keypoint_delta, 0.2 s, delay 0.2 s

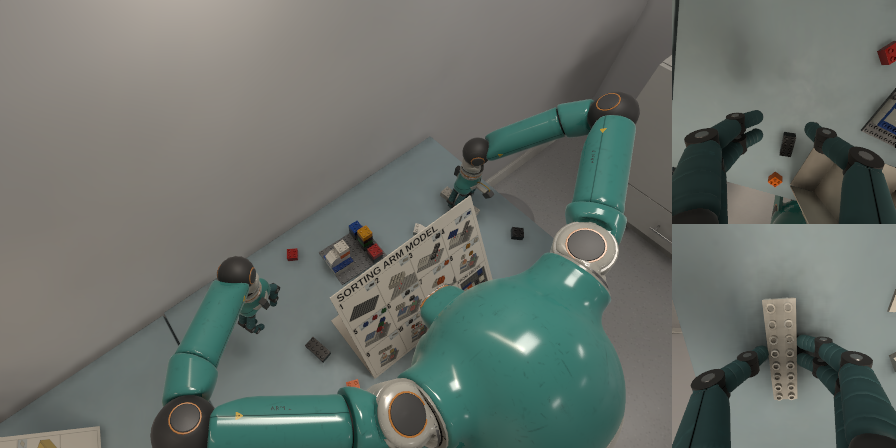R 285 1106 715, 0 100 0, -74 0 -67, 30, tips 0 -25 146, 12 22 147, -12 21 147. L -264 979 338, 0 100 0, 56 0 83, 46, tips 0 32 146, 12 -31 147, -12 -31 147. Base. Camera 1932, -8 86 51, 100 9 0

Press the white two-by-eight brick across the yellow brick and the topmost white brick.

R500493500486501488515501513t500530487i500477492m500481492 L500500500498500496503500504t500500500i500501500m500500500 B500500500
